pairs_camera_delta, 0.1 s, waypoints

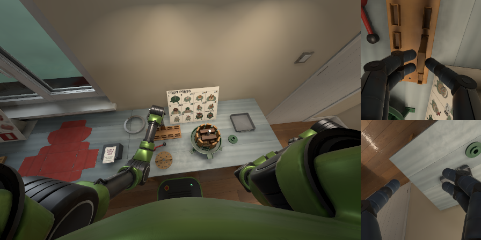R 648 147 654, 7 37 93, -93 -32 20, 65, tips 0 -42 145, 12 41 147, -12 40 147. L -147 23 952, 1 58 81, -12 -81 58, 13, tips 0 15 146, 12 -15 147, -12 -15 147. Base. Head -6 59. Camera 950, 0 -51 -86

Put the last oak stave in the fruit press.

R: position x=+1 y=+0 z=+0 rotation rx=-0.2 ry=-0.2 rz=-0.2 grip=+1 thumb thumb_x=+0 thumb_y=+0 thumb_z=+1 index index_x=+0 index_y=+0 index_z=+0 middle middle_x=+0 middle_y=+0 middle_z=+0 | L: position x=-1 y=+1 z=+1 rotation rx=+0.1 ry=-0.2 rz=-0.2 grip=-13 thumb thumb_x=+0 thumb_y=-6 thumb_z=+0 index index_x=+0 index_y=+6 index_z=+0 middle middle_x=+0 middle_y=+6 middle_z=+0 | base forward=+0 left=+0 turn_left=+0.0 | head pan=-0.2 tilt=+0.1
